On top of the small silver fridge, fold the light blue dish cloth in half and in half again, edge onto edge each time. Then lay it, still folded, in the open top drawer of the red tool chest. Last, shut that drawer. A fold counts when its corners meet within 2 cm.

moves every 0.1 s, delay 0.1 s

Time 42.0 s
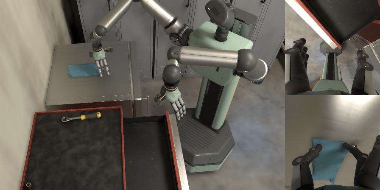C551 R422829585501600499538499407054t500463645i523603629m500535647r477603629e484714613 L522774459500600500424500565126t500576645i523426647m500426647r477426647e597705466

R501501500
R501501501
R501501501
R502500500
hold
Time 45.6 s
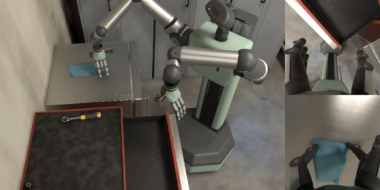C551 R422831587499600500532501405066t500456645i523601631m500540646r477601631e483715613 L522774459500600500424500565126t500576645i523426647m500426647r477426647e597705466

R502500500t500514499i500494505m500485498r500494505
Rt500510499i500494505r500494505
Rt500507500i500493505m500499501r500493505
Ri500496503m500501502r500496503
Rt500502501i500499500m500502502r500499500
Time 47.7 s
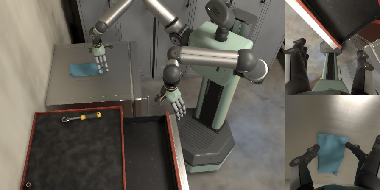C551 R422822587499600501532501405068t500456644i523603629m500542646r477603629e487711613 L522774459500600500424500565126t500576645i523426647m500426647r477426647e597705466

R484498498499512500500t500509500m500492500
R475498496500519500500t500511500m500489500
R469498495500523501500t500512500m500488500
R467498495499525502500t500511500m500488500
R467498495499525502500t500502500m500499500
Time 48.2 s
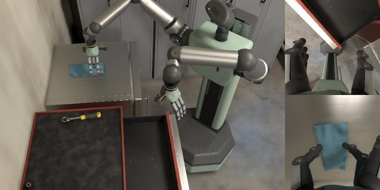C551 R410821585499600500502500400044t500468645i523603629m500530647r477603629e479718608 L522775459500600500424500565126t500576645i523426647m500426647r477426647e597705466

R467497496499525501500t500505499i500498502m500492498r500498502
R467497495499525501500t500501500i500499500m500499500r500500501
R468498495500525502500t500504500m500496500
R468498494500524502500t500504501m500498501
R471501492499519501500
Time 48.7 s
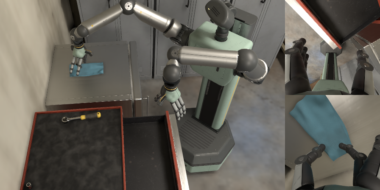C551 R391821582497600500455499411033t500473644i523601630m500524646r477602630e469730594 L522774459500600500424500565126t500576645i523426647m500426647r477426647e597705466

R477506488499512501500t500504499i500501500m500493498
R486506489500507501500t500510497i500498502m500484495r500497502
R495502495500502501500t500501500i500500501m500501500r500501498
Rm500505502r500503497
Ri500501499r500502498
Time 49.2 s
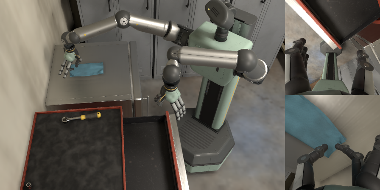C551 R382823578497600500441498420016t500480643i523601630m500513644r477598633e466738586 L522775459500600500424500565126t500576645i523426647m500426647r477426647e597705466

Rr500502498
R500502498501500501500r500502498
R498507496502500502500r500505495
R497510494502500503500
R497511494501500503500
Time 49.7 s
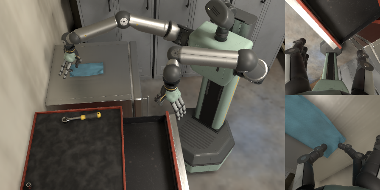C551 R381825577495600502441498419027t500477645i523602629m500522647r477597634e465739585 L522774459500600500424500565126t500576645i523426647m500426647r477426647e597705466

R497510494501500502500
R497509494
R498507495500500501500
R500504498
R502501500
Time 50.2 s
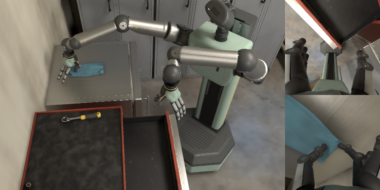C551 R378831574492600503441498419027t500477645i523602629m500522647r477598634e464743582 L522774459500600500424500565126t500576645i523426647m500426647r477426647e597705466

R502502501
hold
hold
Rt500501500m500498500
R503501501501500499500t500505500m500494500
R503502502502500499500t500508500m500491500
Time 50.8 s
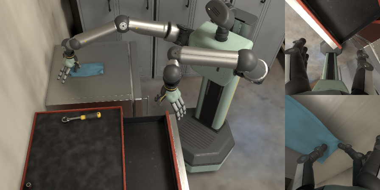C551 R378831574492600504441498419024t500478644i523602629m500520647r477598634e464744582 L522774459500600500424500565126t500576645i523426647m500426647r477426647e597705466

R503502503t500503501m500499500
R504501504t500506499i500498502m500491497r500504497
R505501504t500511496i500495504m500483493r500501500
R504502504t500513495i500494505m500478491r500496503
R504501503i500494505r500493506
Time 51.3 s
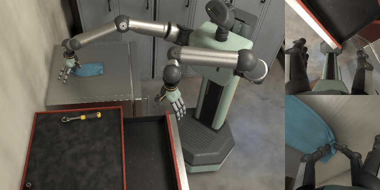C551 R379831575492600505441500419001t500488643i523600631m500506643r477599632e464743582 L522774459500600500424500565126t500576645i523426647m500426647r477426647e597705466

R504500502t500510496i500494505m500487494r500493505
Ri500493505r500496503
R502501502i500493505r500497502
Ri500493504r500496502
Ri500493504r500498501
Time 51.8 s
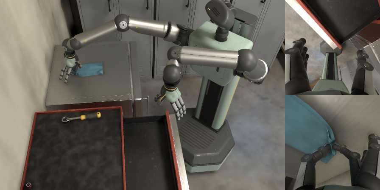C551 R380831575492600505441499419000t500489642i523589639m500506643r477589640e464743583 L522774459500600500424500565126t500576645i523426647m500426647r477426647e597705466

Ri500493504r500497502
Ri500493504m500486494r500495503
R502500501t500509497m500487495r500495503
R501497500t500503499i500503498m500495498r500502498
R501494499t500494501i500514492m500508502r500510493
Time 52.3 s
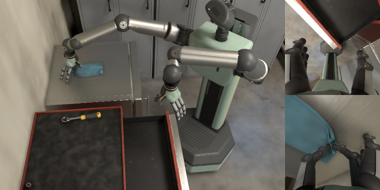C551 R379831575492600505441500419000t500488643i523581644m500506643r477584643e464743583 L522774459500600500424500565126t500576645i523426647m500426647r477426647e597705466

R500493498t500488502i500516490m500516504r500518487
R500493497t500486502i500514490m500518504r500513491
R501491499t500490501i500506495m500512502r500510492
R503487501i500504496
R505484505t500498500i500504496m500501500
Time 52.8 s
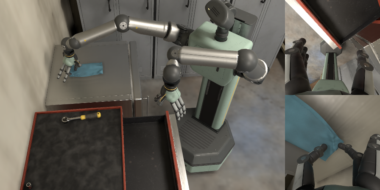C551 R379828575492600505441500419029t500476645i523596635m500523647r477601630e465742582 L522774459500600500424500565126t500576645i523426647m500426647r477426647e597705466

R507485507r500502498
R506490505i500504497
hold
hold
R502499501500501500500i500504496
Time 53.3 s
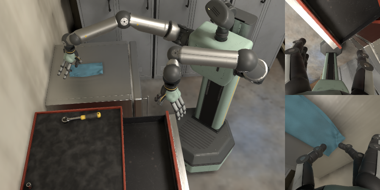C551 R380823577492600505441499419030t500475645i523598633m500523647r477601631e466738584 L522774459500600500424500565126t500576645i523426647m500426647r477426647e597705466

R506498502500505500500t500496500i500504496m500504500
R510498504499510499500t500494500m500506500
R513498505498514499500
R515499506498516499500
R516498507498517499500
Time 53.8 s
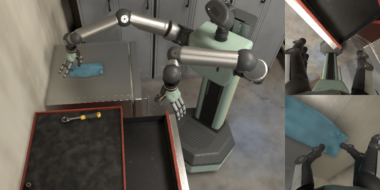C551 R384823578494600504428499430040t500470645i523599633m500528647r477601631e466736587 L522774459500600500424500565126t500576645i523426647m500426647r477426647e597705466

R515498507499517499500
R515499507499517499500
R516499506498517499500
R516498507498517499500
R515498507498517499500
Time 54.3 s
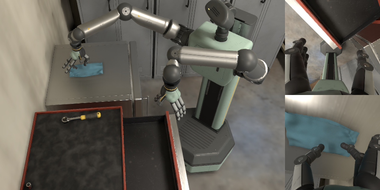C551 R392823582497600502410498457042t500469645i523599633m500529647r477601631e468734597 L522775459500600500424500565126t500576645i523426647m500426647r477426647e597705466

R515499506498516499500
R515499506498515499500
R513498505499513499500
R510498504499510499500
R506499502500506499500
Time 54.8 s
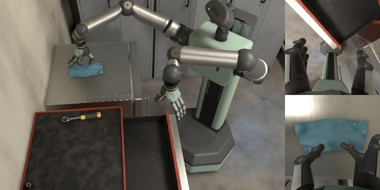C551 R399823585499600500401499485042t500469645i523599633m500529647r477601631e470734608 L522774459500600500424500565126t500576645i523426647m500426647r477426647e597705466

hold
R501499500500500500500
hold
R502500501
R501506499
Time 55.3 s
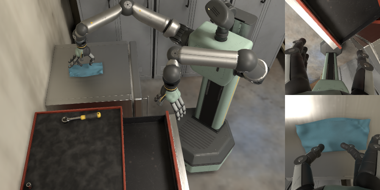C551 R399823585500600500401500487042t500469645i523599633m500529647r477601631e470734608 L522775459500600500424500565126t500576645i523426647m500426647r477426647e597705466

R499513497
R499515498
R501513499
R502508500
R502503500
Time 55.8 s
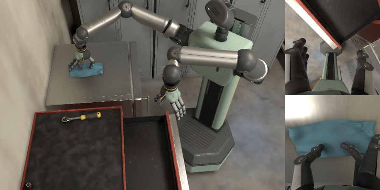C551 R398830584500600500401500487042t500469645i523599633m500529647r477601631e469737608 L522775459500600500424500565126t500576645i523426647m500426647r477426647e597705466

R502501500
R502502500
R501503500
hold
hold
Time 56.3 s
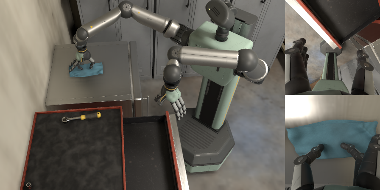C551 R398831584499600500401499487042t500469645i523599633m500529646r477601631e469738608 L522774459500600500424500565126t500576645i523426647m500426647r477426647e597705466

Rt500501500m500499500r500502498
R502503500500500501500t500504500m500495500
R501502499
hold
Rt500504500m500496500
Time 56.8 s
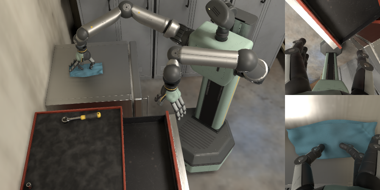C551 R398831584499600500401499487035t500471644i523599633m500524646r477600631e469738607 L522774459500600500424500565126t500576645i523426647m500426647r477426647e597705466

Rm500496500
Rm500496500
Rt500504501m500496501
Rm500496501
Rm500496500
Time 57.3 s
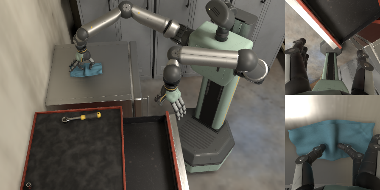C551 R398831584499600500401499487027t500475645i523599633m500520647r477600631e469738607 L522774459500600500424500565126t500576645i523426647m500426647r477426647e597705466

Rt500505500m500495500
Rt500505500m500494500
Rt500505500
R501502501t500505500m500495500
Rt500504500m500495500
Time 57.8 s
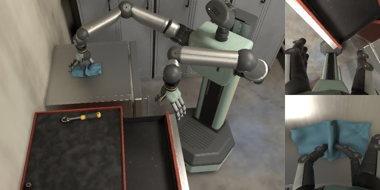C551 R398831584499600500401499487015t500480645i523599633m500513647r477600631e469738607 L522774459500600500424500565126t500576645i523426647m500426647r477426647e597705466

Rt500504500m500495500
Rt500504500m500495500
Rm500495500
Rt500504501m500495500
Rm500495500
Rt500504500m500495500
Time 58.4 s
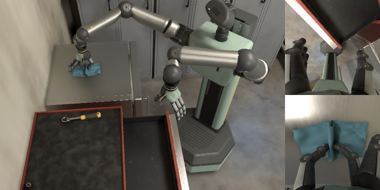C551 R398831584499600500401499487005t500484645i523599633m500507647r477600631e469738608 L522774459500600500424500565126t500576645i523426647m500426647r477426647e597705466

Rt500503499i500504497m500494498r500502498
Rt500509496i500501499m500485493r500499500
Rt500515494i500497502m500478488r500496503
R501497501t500516493i500494505m500477487r500494505
R500484501i500494505r500495504
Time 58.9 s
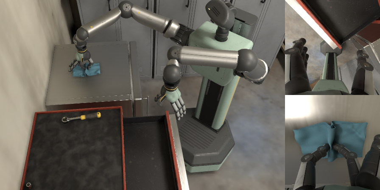C551 R398831584499600500401499487001t500486645i523599632m500504647r477597634e469738608 L522774459500600500424500565126t500576645i523426647m500426647r477426647e597705466

R498469501500500501500i500494505r500497502
R495460499i500493505r500497502
R491458499500500501500
R488460498500500501500r500497502
R486464499i500498501r500497502
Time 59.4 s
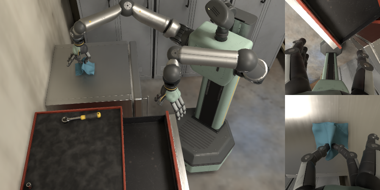C551 R395815584498600500401498487000t500486645i523590639m500504647r477590639e470731603 L522774459500600500424500565126t500576645i523426647m500426647r477426647e597705466

R487469499i500497502r500497502
R490477498
R496488498i500497502
R501496500500500501500i500499500
hold
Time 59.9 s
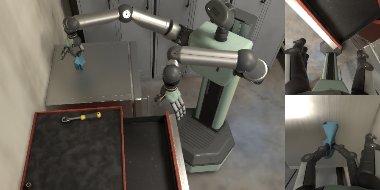C551 R388802583497600500401497487000t500486645i523587642m500504647r477587641e469730588 L522775459500600500424500565126t500576645i523426647m500426647r477426647e597705466

Ri500499500
Ri500497502
Ri500495502
Ri500496502
Ri500498501
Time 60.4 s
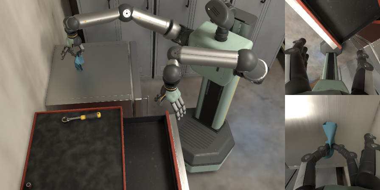C551 R388802583497600499401497487000t500486645i523582644m500504647r477587641e469730589 L522774459500600500424500565126t500576645i523426647m500426647r477426647e597705466

Ri500497501
hold
Ri500498501
Ri500499500
hold
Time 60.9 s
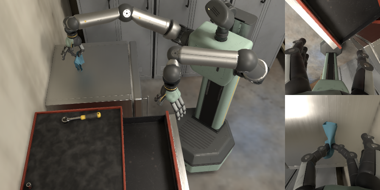C551 R388802583497600499401497487000t500486645i523579645m500504647r477587641e469730589 L522774459500600500424500565126t500576645i523426647m500426647r477426647e597705466

hold
hold
hold
hold
hold
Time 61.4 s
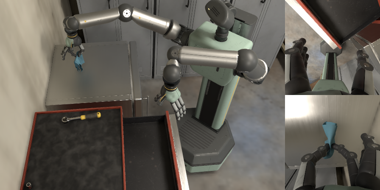C551 R388802583497600499401497487000t500486645i523578645m500504647r477587641e469730589 L522774459500600500424500565126t500576645i523426647m500426647r477426647e597705466

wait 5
R507503503500500505500e508489530
R511507504499500511500e516484561
R517509503498500514500
R522513503498500515500
R526517501498500513500
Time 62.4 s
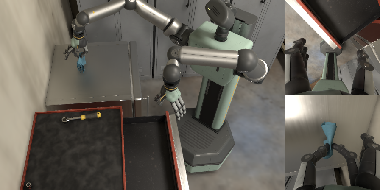C551 R393806585481598498403481488000t500486645i523578645m500504647r477587641e475726611 L522774460500600500424500565126t500576645i523426647m500426647r477426647e597704466

R530519501499500508500e514523546
R532520502500500504500e514513531
R533520503e512507522
R533521504500500497500e508508516
R531523505501500494500e504508510
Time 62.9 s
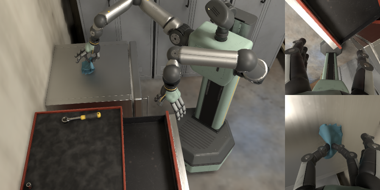C551 R409817585471596496405471488000t500486645i523578645m500504647r477587641e483735636 L522774459500600500424500565126t500576645i523426647m500426647r477426647e597705466

R527523504501500493500
R522520503501500493500
R515514502501500494500
R508506501
hold
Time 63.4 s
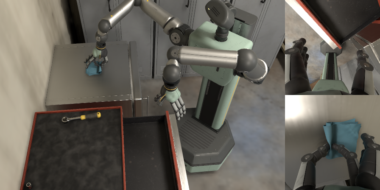C551 R420828587482598498402482488000t500486645i523578645m500504647r477587641e484739639 L522775459500600500424500565126t500576645i523426647m500426647r477426647e597705466

hold
hold
R501496500500499500500
R501495500
hold
hold
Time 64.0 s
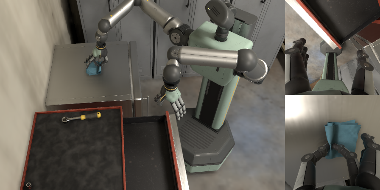C551 R420827587482598498403482487000t500486645i523578645m500504647r477587641e484738639 L522774459500600500424500565126t500576645i523426647m500426647r477426647e597705466

R502498501
hold
R500496500499500500500
R493485499e498487490
R484473498500500499500e496476480
R477466497e492476473
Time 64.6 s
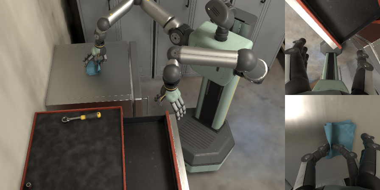C551 R417823587482598497402482487000t500486645i523578645m500504647r477587641e484736638 L522774459500600500424500565126t500576645i523426647m500426647r477426647e597705466

R474465496500500497500e490479467
R471466497500500496500
R469469496501500496500
R464474495501500497500
R462481494500500497500
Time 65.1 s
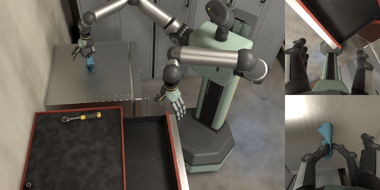C551 R399804585490599499401490487000t500486645i523578645m500504647r477587641e477723612 L522774459500600500424500565126t500576645i523426647m500426647r477426647e597705466

R465489495500500498500
R470494496500500499500
R484496499
R496497501
hold
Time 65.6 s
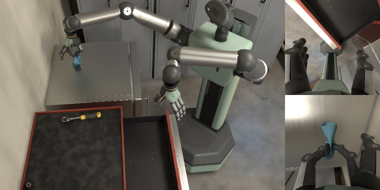C551 R385801582493600499401493487000t500486645i523578645m500504647r477587641e470728591 L521775459500600500424500565126t500576645i523426647m500426647r477426647e597705466

R503498501500500501500
hold
hold
hold
hold
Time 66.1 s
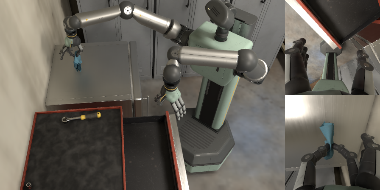C551 R386801582492600499401492487000t500486645i523578645m500504647r477587641e471728591 L522775459500600500424500565126t500576645i523426647m500426647r477426647e597705466

hold
hold
hold
hold
hold
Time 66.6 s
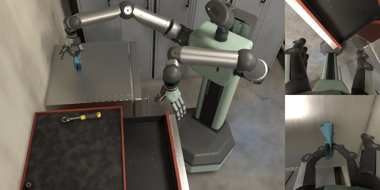C551 R386801582492600499401492487000t500486645i523578645m500504647r477587641e471728592 L522774459500600500424500565126t500576645i523426647m500426647r477426647e597705466

hold
hold
R508508503499500506500e506493531
R514516504499500512500
R519517502498500514500
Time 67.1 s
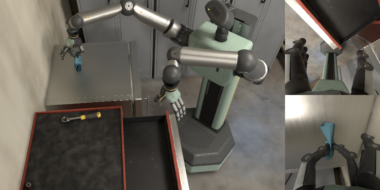C551 R387804583487599498402486487000t500486645i523578645m500504647r477587641e472726598 L521775459500600500424500565126t500576645i523426647m500426647r477426647e597705466

R523515500498500514500
R525513497499500512500 L501500499
R527511496499500511500
R529510497499500510500
R529509498499500510500e516513530
